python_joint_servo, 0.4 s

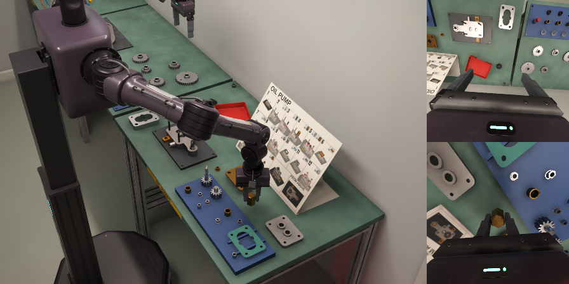R joints 86 66 -123 85 -53 1 -130, 440 -435 40, 1 1 -100, -87 49 0, 30. L joints 139 29 -130 97 -73 40 149, 503 182 392, 0 0 -100, 0 100 0, 110. Torso joints 894. Base. Camera -247 -1406 1256, 37 68 -63, 87 -49 0
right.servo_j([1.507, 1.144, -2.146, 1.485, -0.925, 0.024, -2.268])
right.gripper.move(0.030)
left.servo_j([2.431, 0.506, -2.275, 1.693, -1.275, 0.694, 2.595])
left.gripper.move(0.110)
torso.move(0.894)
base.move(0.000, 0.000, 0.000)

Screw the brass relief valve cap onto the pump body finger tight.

right.servo_j([1.563, 1.099, -2.118, 1.729, -1.014, -0.089, -2.314])
right.gripper.move(0.000)
left.servo_j([2.430, 0.504, -2.275, 1.691, -1.275, 0.694, 2.595])
